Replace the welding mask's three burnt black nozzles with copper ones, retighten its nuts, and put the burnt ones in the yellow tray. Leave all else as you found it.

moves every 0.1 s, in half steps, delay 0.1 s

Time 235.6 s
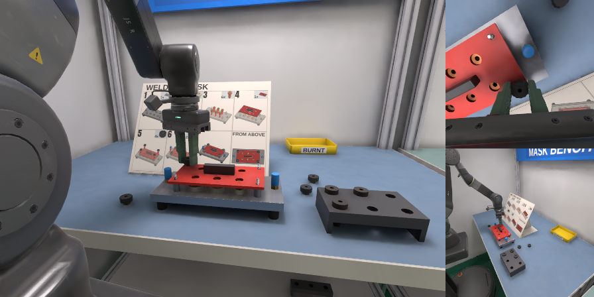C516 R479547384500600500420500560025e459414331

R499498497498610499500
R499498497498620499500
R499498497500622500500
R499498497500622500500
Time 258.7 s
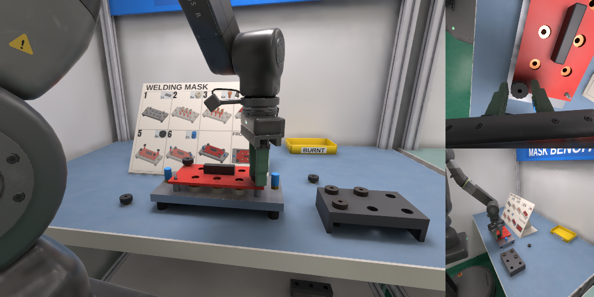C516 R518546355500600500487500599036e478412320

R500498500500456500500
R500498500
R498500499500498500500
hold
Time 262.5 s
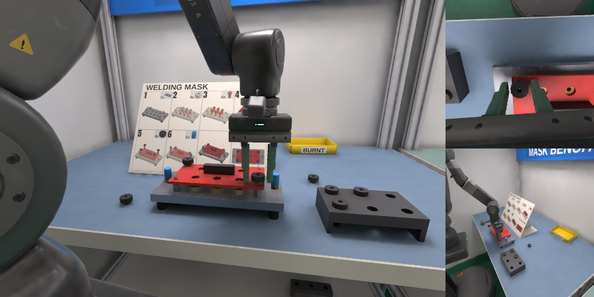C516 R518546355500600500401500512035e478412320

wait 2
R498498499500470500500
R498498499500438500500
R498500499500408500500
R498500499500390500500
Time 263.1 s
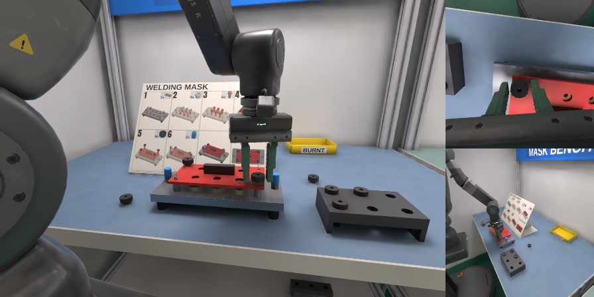C516 R518546355500600500401500490035e478412320

R498500499500382500500
R501498498502380501500
R501498498500378500500
R498498499500378500500
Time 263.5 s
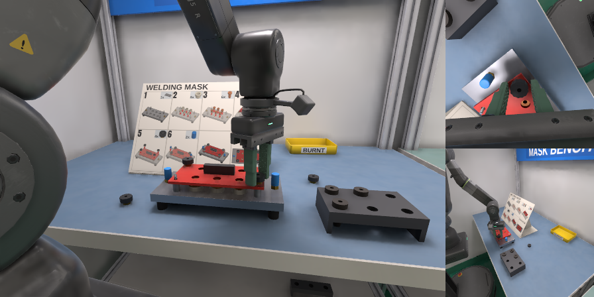C516 R518546355500600500441500419035e478412320

R496500500500378500500
R498500499500380500500
R501500498500380500500
R501498498500380500500
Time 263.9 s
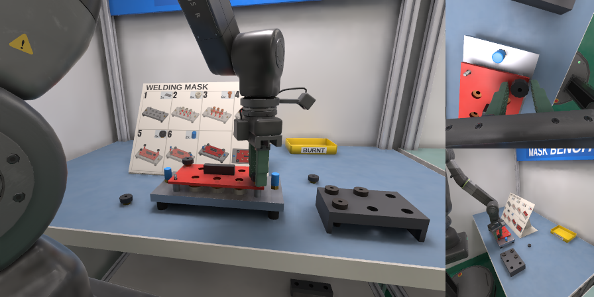C516 R518546355500600500526500404035e478412320

R498498499500378500500
R498498499500378500500
R498500499500378500500
R498500499500380500500
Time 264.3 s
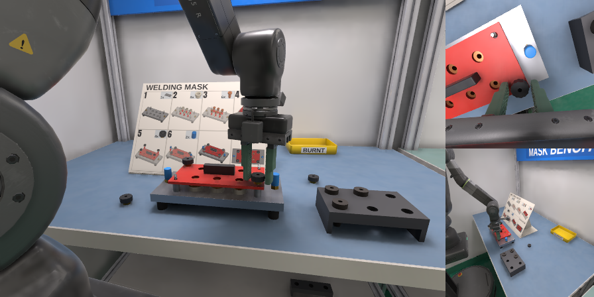C516 R518546355500600500592500460035e478412320

R498500499500380500500
R498498499500378500500
R498498499501378498500
R498498499501380498500
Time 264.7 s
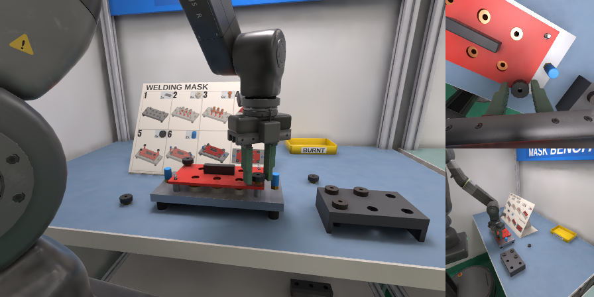C516 R518546355499600500593501536035e478412320

R499500497500380500500
R500500500500378500500
R500500500500378500500
R498498499500382500500
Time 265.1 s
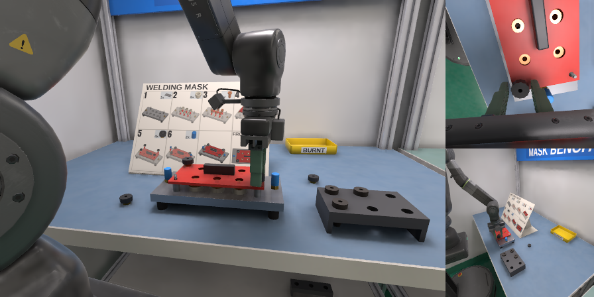C516 R518546355500600500520500598035e478412320

R498498499500400500500
R498498499500422500465
R498500499500456500500
R499500497500484500500
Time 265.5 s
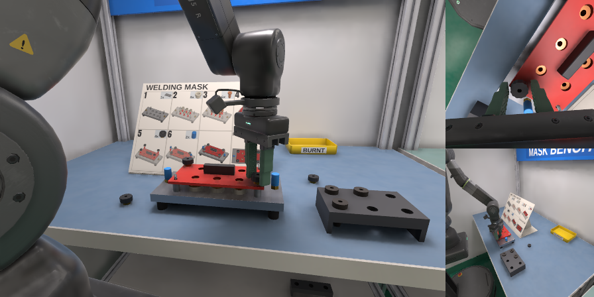C516 R518546355500600500454500589035e478412320

hold
hold
hold
hold
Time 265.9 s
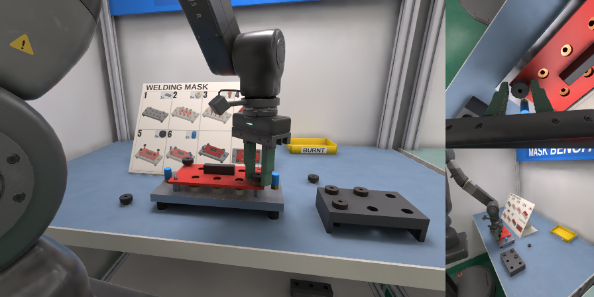C516 R518546355500600499442500582035e478412320

hold
hold
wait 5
R501500498501530498500
R501500498501562498500
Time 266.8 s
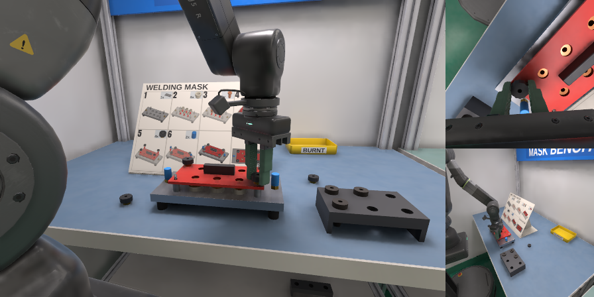C516 R518546355500600500444500583026e478412320

R501500498500592500500
R499500497500612500500
R499500497501620498500
R499500497500622500500
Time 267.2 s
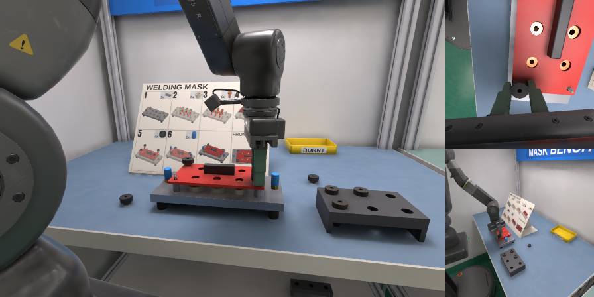C516 R518546355500600500511500599026e478412320

R499500497500622500500
R499500497500622500500
R499500497500622500500
R499500497500622500500
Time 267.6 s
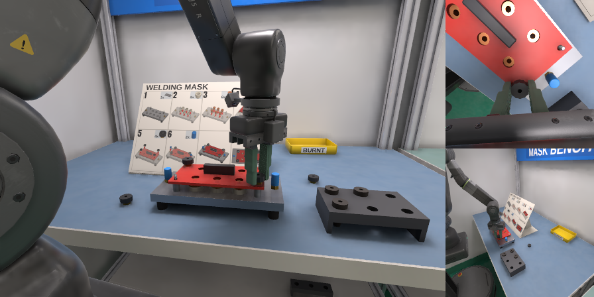C516 R518546355500600500584500554025e479412320

R499500497500622500500
R499500497500622500500
R499500497500622500500
R499500497500622500500
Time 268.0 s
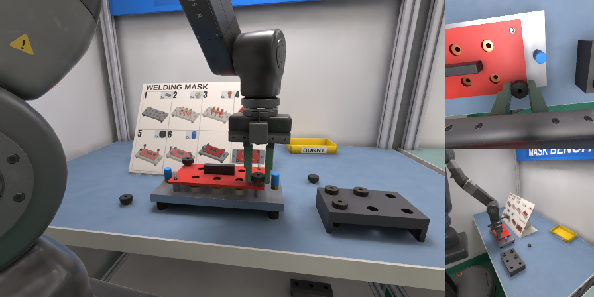C516 R518546355500600500595500468025e479412320

R498500496500622500500
R498500496500622500500
R498500496500620500500
R498500496500620500500
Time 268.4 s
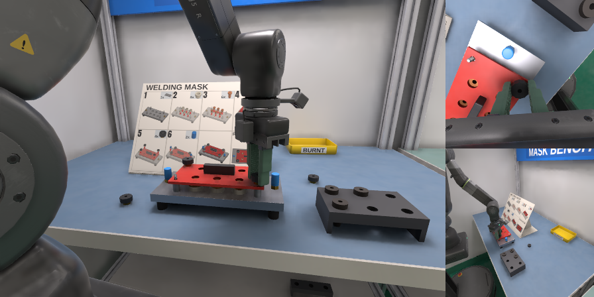C516 R518547355500600500534500406025e478412320

R498500496499622502500
R498500496499622502500
R499500497500622500500
R498500499500620500500
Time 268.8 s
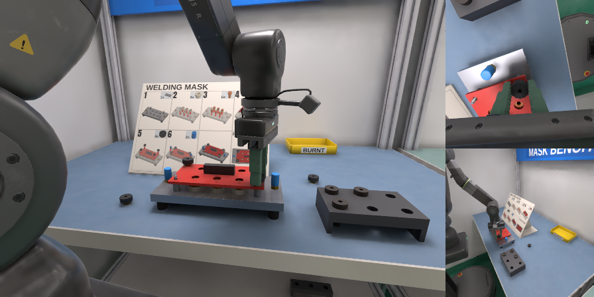C516 R518547355500600500448500414025e479412320

R498500499500620500500
R498500499500618500500
R498500499500602500500
R498500499500578500510
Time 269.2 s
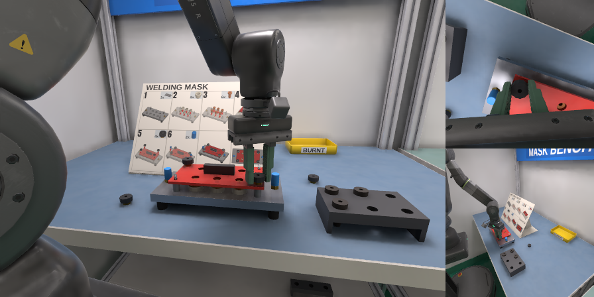C516 R518547355500600500403500475025e478412320

R498500499500544500500
R498500499500516500500
hold
hold
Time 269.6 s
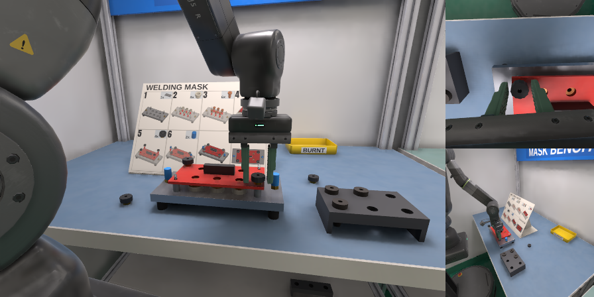C516 R518547355500600500401500512035e478412320

hold
R501498498500470500500
R501498498500438500500
R498498499500410500500
R498500499500390500500
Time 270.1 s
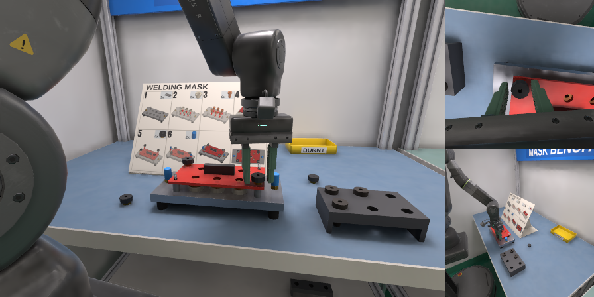C516 R519547355500600500401500490035e479412320

R498500499500380500500
R498500499500378500500
R498498499500380500500
R498498499500380500500
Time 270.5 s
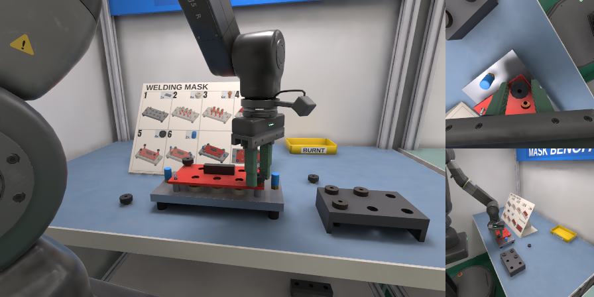C516 R518547355500600500442500419035e478412320

R498498499500378500500
R498500499500378500500
R499500497500380500500
R499498497500380500500
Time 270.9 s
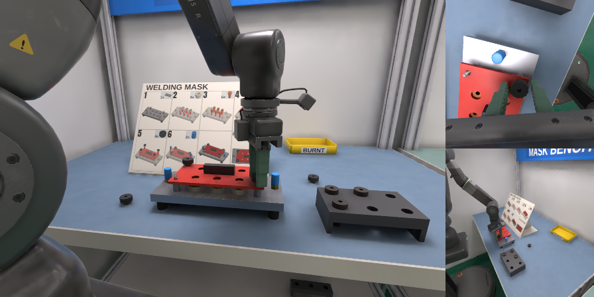C516 R518547355500600500527500404035e478412320

R500498500500378500500
R500498500500378500500
R498500499498380499500
R498500499498380499500
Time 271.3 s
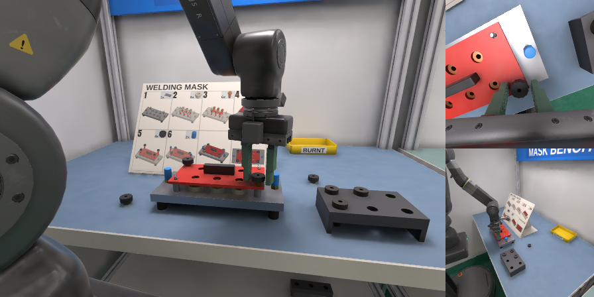C516 R518547355500600500587500450035e479412320

R498500499500378500500
R500498500500378500500
R498498499500380500500
R498498499500380500500
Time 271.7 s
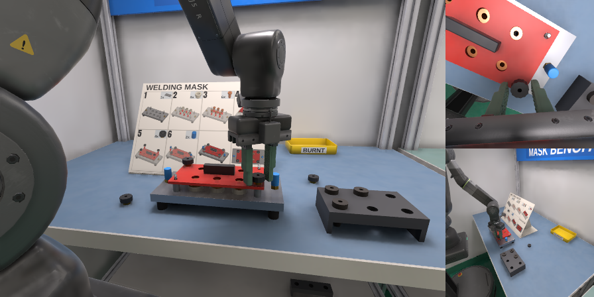C516 R518547355500600500593500536035e479412320

R499500497500378500500
R499500497500378500500
R498500499500380500500
R498498499502382501500
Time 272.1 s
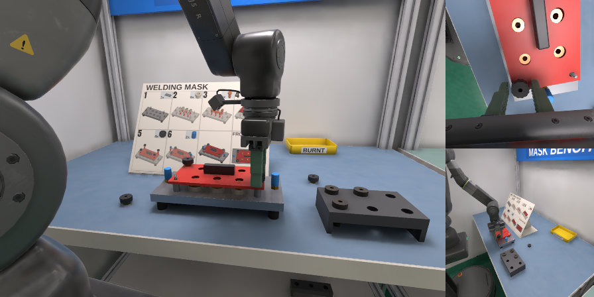C516 R518547355500600500519500598035e479412320

R498498499502398501500
R500498500500422500465
R500500500500456500500
R498500499500484500500
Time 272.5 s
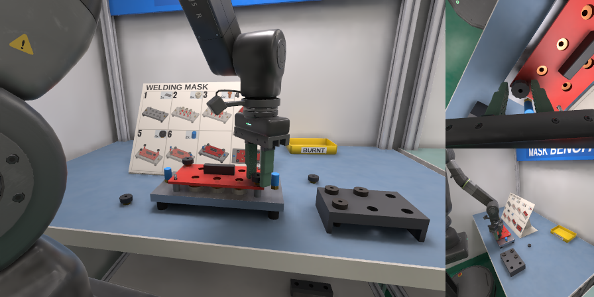C516 R518547355500600500448500586035e479412320

hold
R498498499
hold
hold
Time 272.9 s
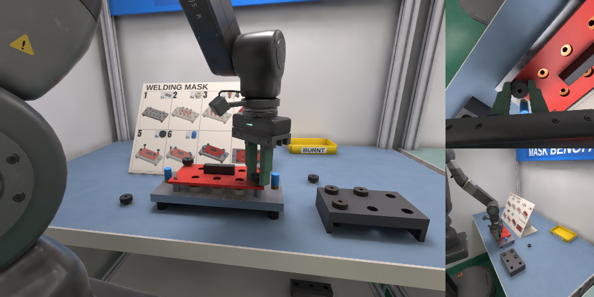C516 R518547355500600500442500582026e479412320

hold
R499498497500530500500
R499498497500562500500
R499498497500592500500
R499498497500612500500
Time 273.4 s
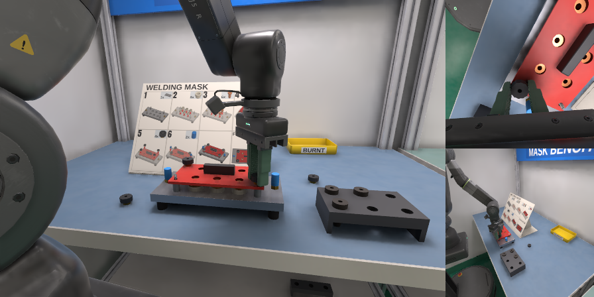C516 R518547355500600500461500592026e479412320

R499498497500620500500
R499498497500622500500
R499498497498622499500
R499498497498622499500
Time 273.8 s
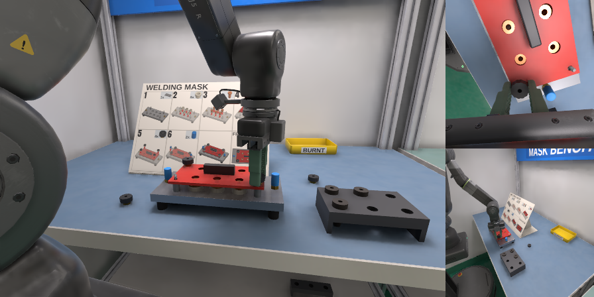C516 R518547355500600500553500585026e479412320

R499498497500622500500
R499498497500620500500
R499498497500620500500
R499498497500622500500
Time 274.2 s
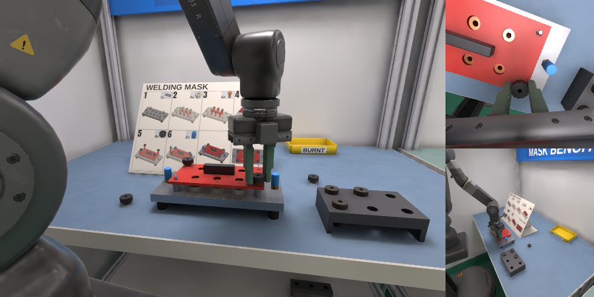C516 R518547355500600500599500512026e479412320

R499498497500622500500
R499498497500622500500
R499498497500620500500
R499498497500620500500
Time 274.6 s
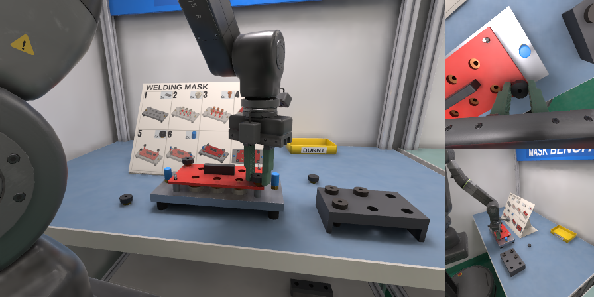C516 R518547355500600500571500430026e479412320

R499498497500622500500
R499498497500622500500
R499498497500620500500
R499498497500620500500
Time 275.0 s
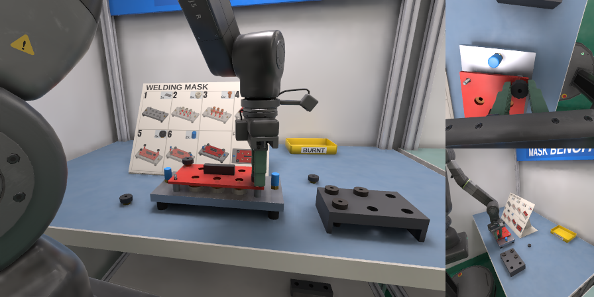C516 R518547355500600500501500400026e479412320

R499498497500622500500
R499498497500622500500
R499498497500622500500
R498498499500618500500
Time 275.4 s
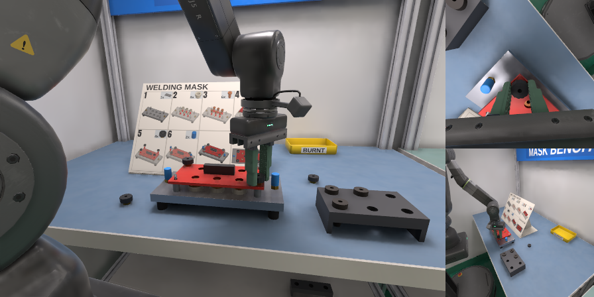C516 R518547355500600500423500436026e479412320

R498498499500602500500
R499498497500578500510
R499498497500544500500
R499498497500516500500
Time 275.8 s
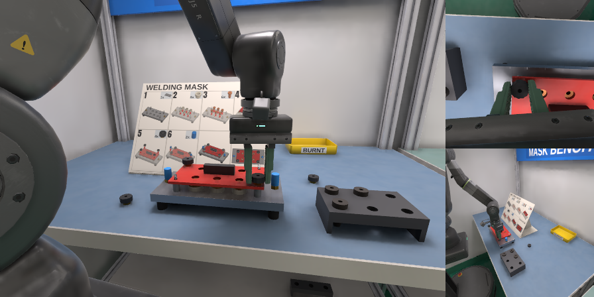C516 R518547355500600500400500509026e479412320

hold
hold
hold
hold
hold
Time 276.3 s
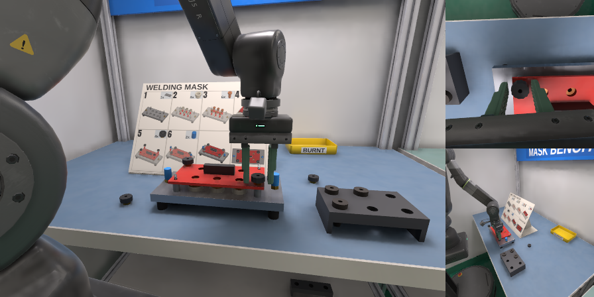C516 R518547355500600500401500512036e479412320

R498500499500470500500
R498500499500438500500
R498500499500408500500
R500498500500390500500
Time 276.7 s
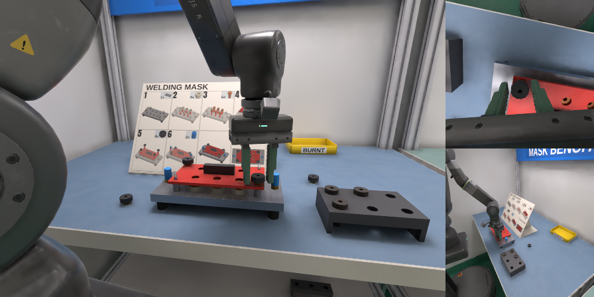C516 R518547355500600500400500490036e479412320

R500498500502380501500
R498498499502378501500
R498500499500380500500
R498500499500380500500
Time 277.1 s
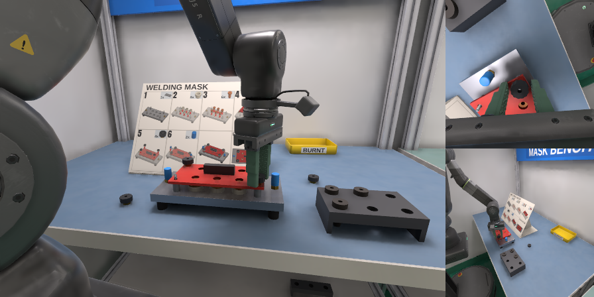C516 R518547355500600500451500413036e479412320

R498500499500378500500
R498498499500378500500
R498498499500380500500
R498498499500380500500
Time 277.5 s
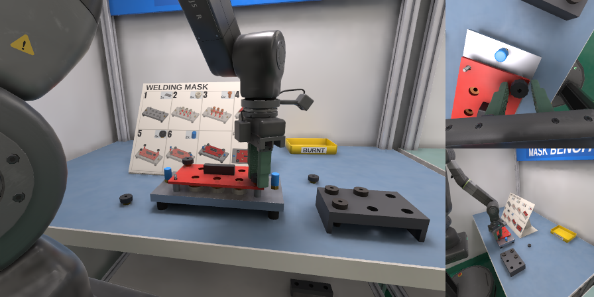C516 R518547355500600500537500407036e479412320

R499500497500378500500
R498500499500378500500
R500500500500380500500
R500498500500380500500
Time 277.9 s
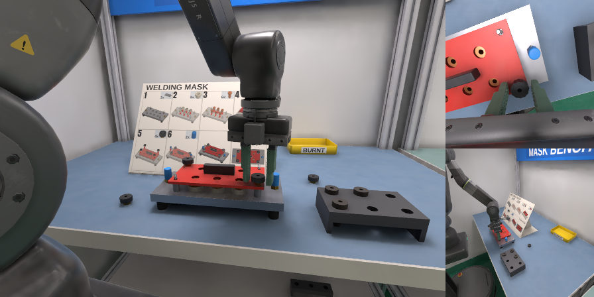C516 R518547355500600500596500470036e479412320

R499498497500378500500
R498498499500378500500
R498500499500380500500
R498500499500380500500
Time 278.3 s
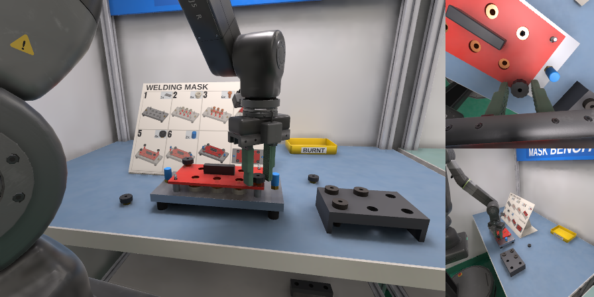C516 R518547355500600500583500556036e479412320

R498498499500378500500
R498498499500378500500
R500498500502380501500
R501500498502382501500
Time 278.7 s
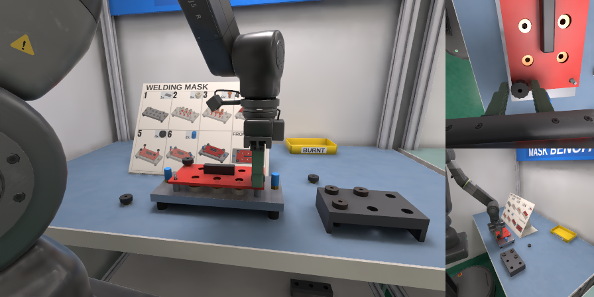C516 R518547355500600499508501600036e479412320

R499500497500398500500
R498500499501422498464
R498498499501456498500
R498498499500484500500
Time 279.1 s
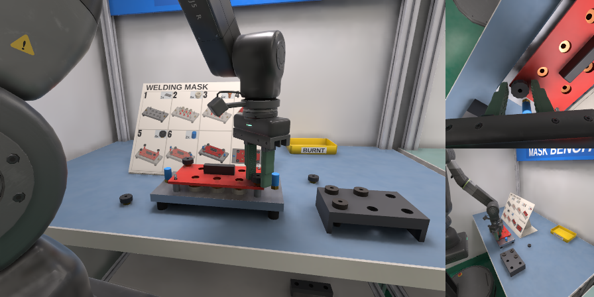C516 R518547355500600500445500583036e479412320

hold
hold
hold
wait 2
R499500497500528500500
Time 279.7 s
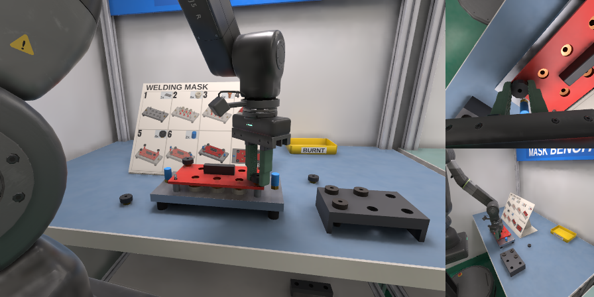C516 R518547355500600500442500582025e479412320

R499500497500558500500
R499500497500586500500
R499500497500604500500
R499500497500610500500
